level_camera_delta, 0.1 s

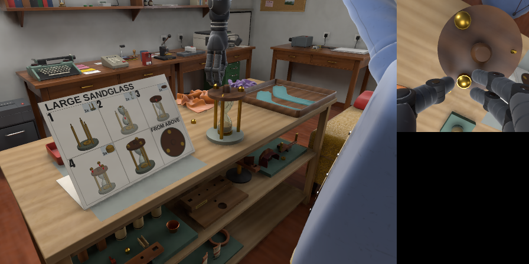R 72 264 1006, 0 100 0, -41 0 -91, 24, tips 0 -24 176, 15 23 178, -15 22 178. Base. Camera 493, 0 44 90, 100 1 0

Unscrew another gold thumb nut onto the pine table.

R501500500500544500499t500500500i500500500m500500500 B500500500
